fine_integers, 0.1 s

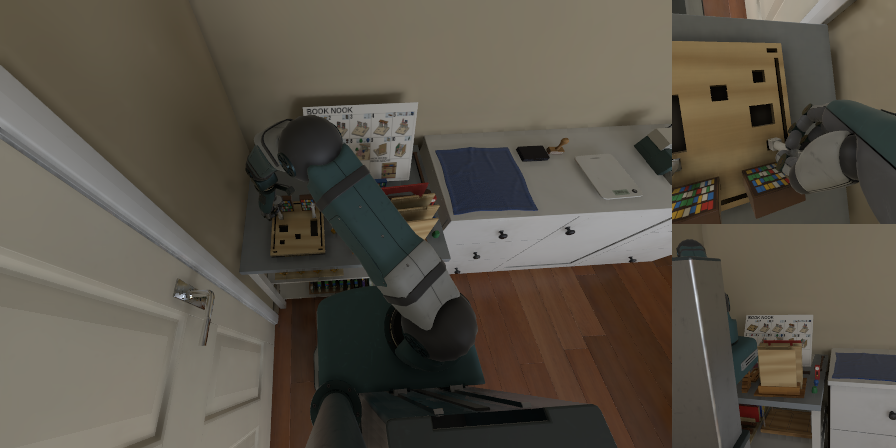R 524 327 866, 45 -41 -79, -46 65 -60, 0, tips 19 62 114, 23 73 100, 4 76 105. Base. Head -3 61. Camera 5 169 1651, 48 -3 -88, -6 -100 0
52422,32675,86641,-8779,25620,-8048,0,1915,6240,11408,2324,7316,10008,404,7561,10462,0,0,0,-594,10716

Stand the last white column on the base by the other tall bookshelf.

52729,32577,86278,-8883,25562,-8021,0,1899,6379,11294,2322,7365,10011,420,7514,10385,1,0,0,-583,10717
